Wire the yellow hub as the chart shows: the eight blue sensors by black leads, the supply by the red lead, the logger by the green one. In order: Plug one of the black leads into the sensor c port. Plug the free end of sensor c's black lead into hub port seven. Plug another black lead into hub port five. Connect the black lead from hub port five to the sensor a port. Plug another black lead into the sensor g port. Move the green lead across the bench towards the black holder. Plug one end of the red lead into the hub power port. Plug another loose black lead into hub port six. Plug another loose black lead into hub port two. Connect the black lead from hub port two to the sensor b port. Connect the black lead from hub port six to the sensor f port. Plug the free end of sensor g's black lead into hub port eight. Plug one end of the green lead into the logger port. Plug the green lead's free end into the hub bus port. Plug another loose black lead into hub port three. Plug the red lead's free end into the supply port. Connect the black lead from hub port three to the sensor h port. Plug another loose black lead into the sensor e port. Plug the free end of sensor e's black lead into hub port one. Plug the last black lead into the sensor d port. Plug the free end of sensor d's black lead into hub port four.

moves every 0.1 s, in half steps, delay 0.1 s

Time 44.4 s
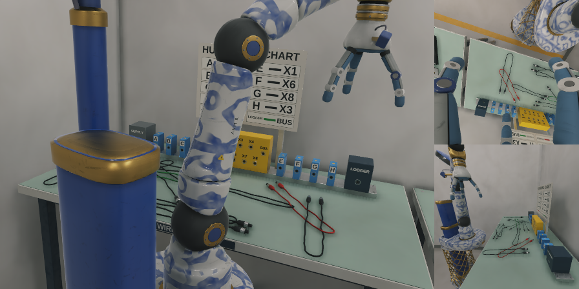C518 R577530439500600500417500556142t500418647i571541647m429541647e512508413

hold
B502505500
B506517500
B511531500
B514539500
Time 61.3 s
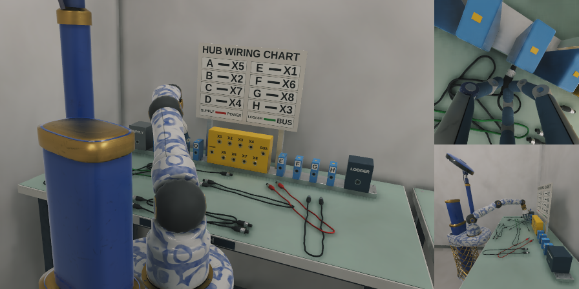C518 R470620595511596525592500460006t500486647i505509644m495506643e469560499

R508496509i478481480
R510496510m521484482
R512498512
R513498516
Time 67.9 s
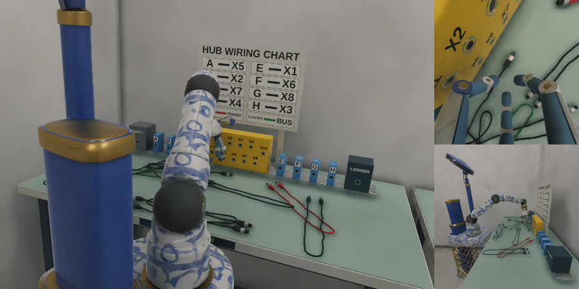C518 R509618574529596506472514405029t500478646i519511647m481511647e494542490

R526554499511502496500
R518544501506502499500
R510534500
R506522499
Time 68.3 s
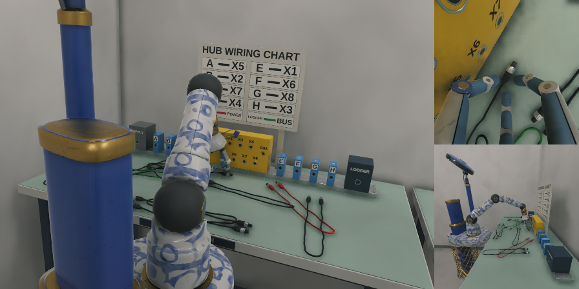C518 R514628574531594512470522407029t500478646i519511647m481511647e496542490

R502512500
Rm499501500
hold
R502504500m497502501
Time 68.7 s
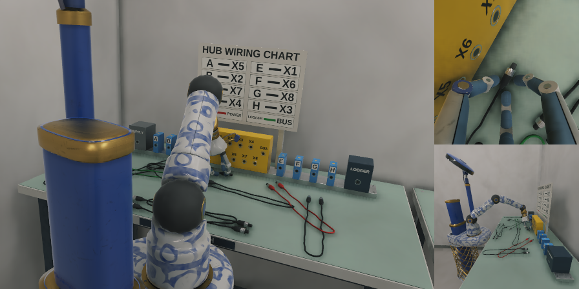C518 R515631574531594513470522407027t500478646i519511647m483509646e496543491

Rm497503502
R502502500502500500500t500502500i498498500m499501502
R502504500506500499500t500505500i496497500m502500502
R502508498508500499500
R502510498510500498500t500505500i495498500m502499501
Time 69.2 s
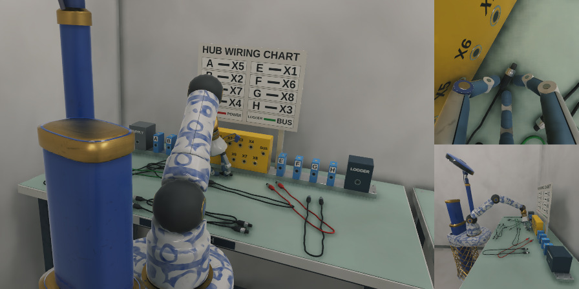C518 R515632574531594514470524408023t500480646i518510647m485509645e496542490

R500510498510500500500t500505500i495498500m501499502
R500510498508500501500t500499500i495498500m501500502
R502510500506500499500t500504498i496497497m500500501
Rt500510495i489493493m506497496
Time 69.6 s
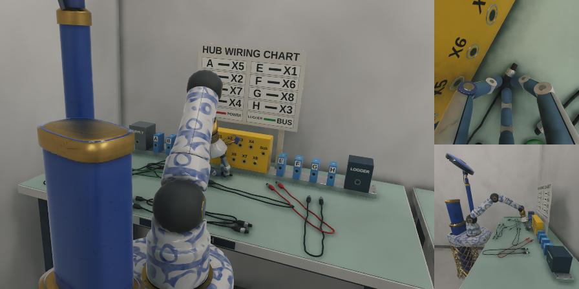C518 R515632574531593521470531410014t500482647i514508647m490505645e496539488

Rt500517492i483491489m512494492
Rt500518491i484490490m512493492
Rt500516492i485490490m511492492
Rt500516492
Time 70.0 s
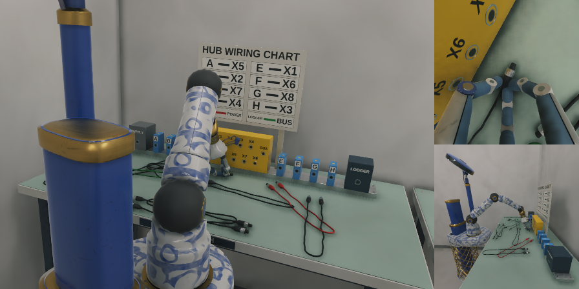C518 R515633574532592522470532410007t500484646i508507644m495505642e495539488

hold
R500500498
R500492498
R500480500
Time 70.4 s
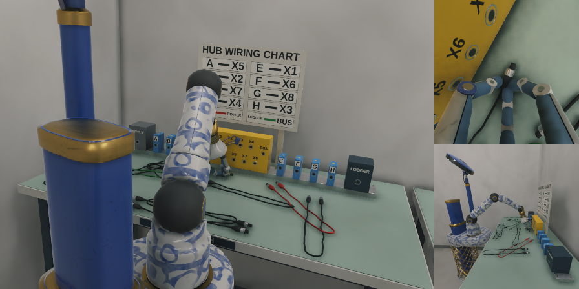C518 R515633574532592522470532410007t500484646i507507644m495505642e495539488

R500464500t500511495i493492495m505495497e494486489
R500454500
R500450500
R502452500500500500500
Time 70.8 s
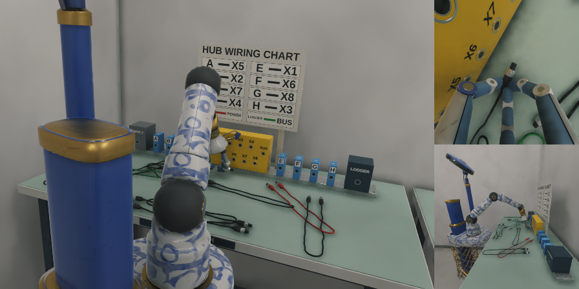C518 R515625574532592522470532410007t500484646i507508644m494506643e495535485

R500462500
R500478502
hold
hold
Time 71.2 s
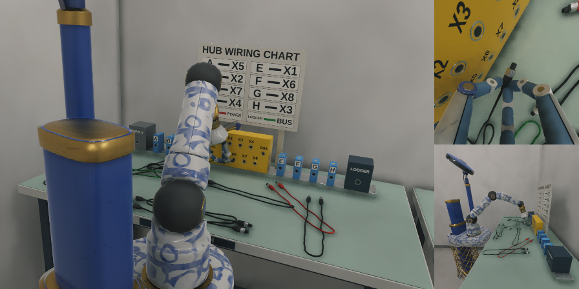C518 R515619574532592522470532410007t500484646i507508644m494506643e495534484

hold
hold
hold
hold
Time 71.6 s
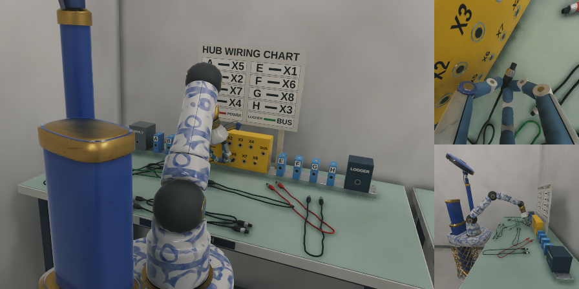C518 R515619574532592522470532410007t500484646i507508644m494506643e495534484

R500496498505508503500
R500492498507520505500
R502488498512532508500
R502486500515544514500
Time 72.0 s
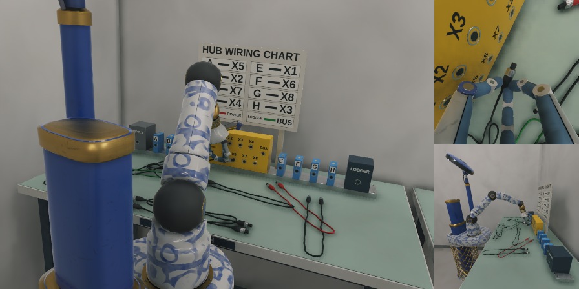C518 R515617574532592523458535416007t500484646i507508644m494506643e494533483

R504482499519558517500t500512494i492491494m506494495
R506478497522568518500t500513494i490490493m508493494
R504476497524572520500t500515493i488489491m510492493
R505476495524572522500t500516492i487489490m511491492
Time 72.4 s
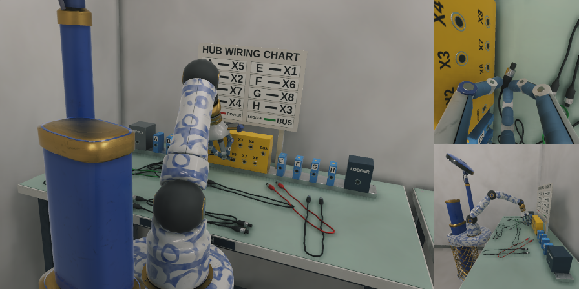C518 R516613573530593523421538451007t500485646i507508644m495506643e493531481

R507478495522572522500
R507476495522574522500i487488490
R507476495522574522500
R509478492522574522500
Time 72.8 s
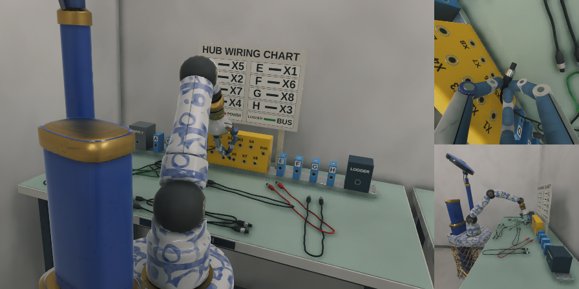C518 R517609572528593524404529498007t500485646i506508644m495506643e492530480

R511480492520574523500
R510480490520574523500
R512482488520574523500
R514486487520574523500e486490488
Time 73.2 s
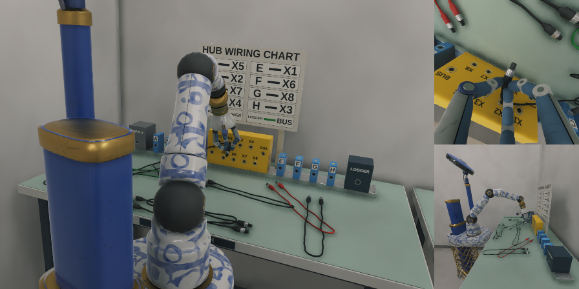C518 R519605571525593525415509552007t500485646i506508644m495506643e490528478

R516488487520576523500
R516490485520576523500
R517494481518574523500
R517498481518574523500
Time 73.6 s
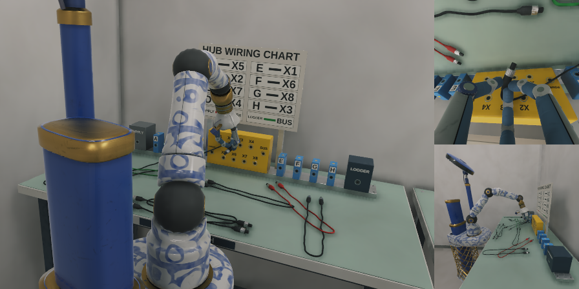C518 R522602568524594526455487588007t500485646i506508644m495506643e488525475

R518502485518574523500
R518508487519574525500
R516512489517574525500
R514516489517576525500
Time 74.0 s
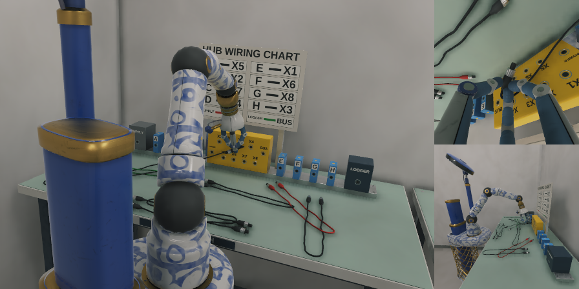C518 R526603564521594527509470595007t500485646i506508644m495506643e487524473

R513518494516574523500
R513520496516574523500
R510522498516574523500
R508522499517576525500
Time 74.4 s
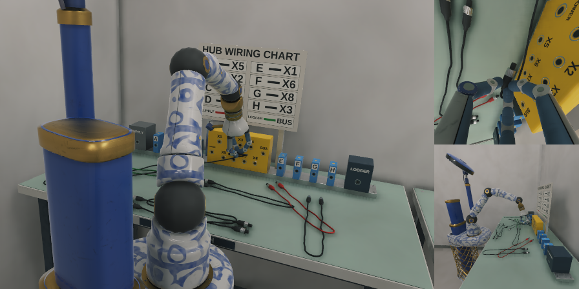C518 R529608563519594528567467566007t500485646i506508644m495506643e486525475

R508524501515576526500
R508524501515574526500
R505522503514574524500e485514517
R505522503515576526500e483516517
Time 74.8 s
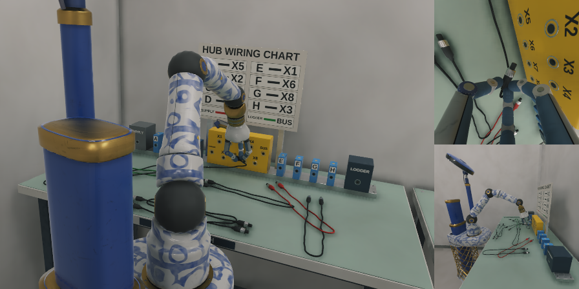C518 R530612564517594529594476524007t500485646i506508644m495506643e485527477

R505522505515576526500
R507522505512572524500
R505520503512562520500
R503518504509548517500
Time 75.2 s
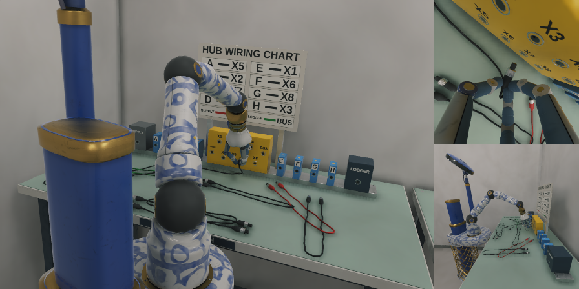C518 R531617565515594529595494470006t500485646i506508644m495506643e482531481

R503520506506526509500
R503526506501508504500
R501518504t500513494i490490493m508492495
R500506502500500500500t500510495i493492495m505494496
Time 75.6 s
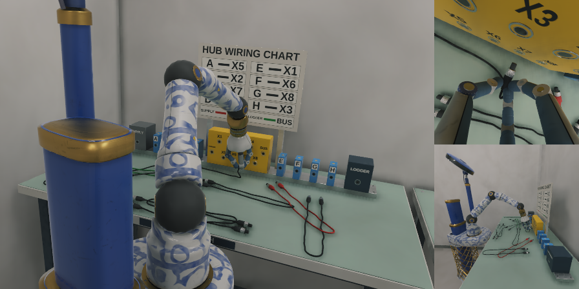C518 R531622566514594530589501455007t500485646i506508644m495506643e482534484

hold
hold
hold
hold
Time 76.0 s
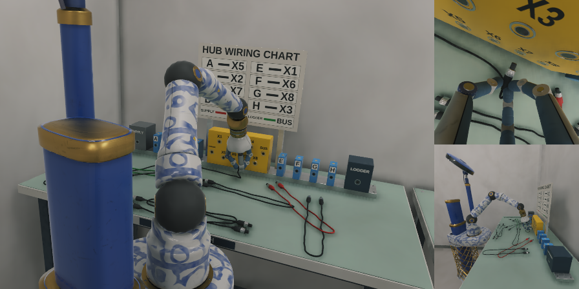C518 R531622566514594530589501455007t500485646i507508644m494506643e482534484

hold
hold
hold
hold
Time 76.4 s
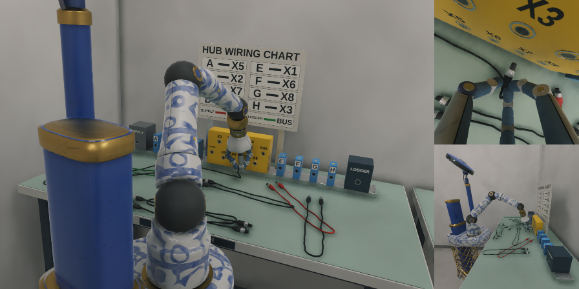C518 R531622566514594530589501455007t500485646i507508644m494506643e482534484

hold
hold
hold
hold
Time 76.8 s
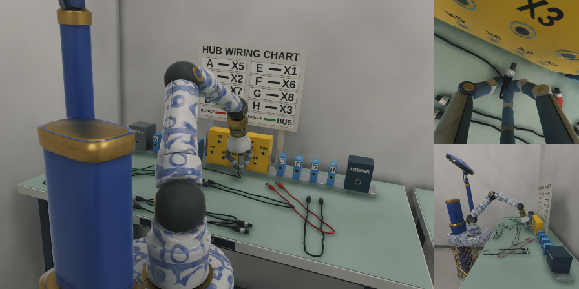C518 R531622566514594530589501455007t500485646i507508644m494506643e482534484

hold
hold
hold
hold
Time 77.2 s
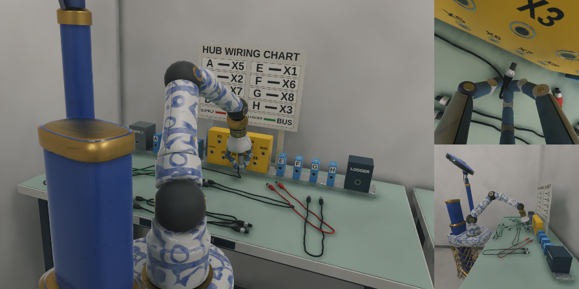C518 R531622566514594530589501455007t500485646i507508644m494506643e482534484

hold
R505498507502502500500
R509496515
R507498517502502500500
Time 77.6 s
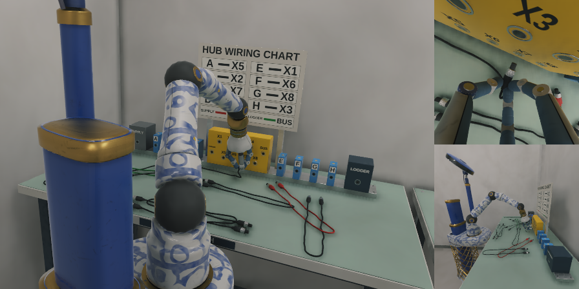C518 R532622567515594530589501454007t500485646i507508644m494506643e482534484

R504498513
R504498509
R503500508
R503500506
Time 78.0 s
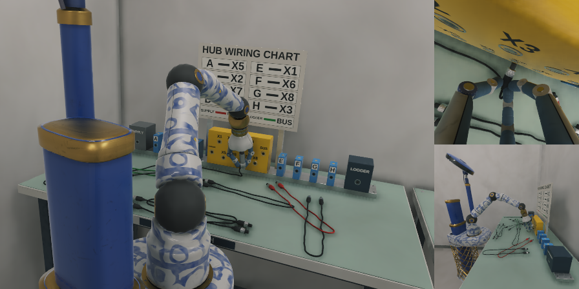C518 R533621570515594531589501454007t500485646i507508644m494506643e483536486

R501500504
R503498504
R503498504
R503498504
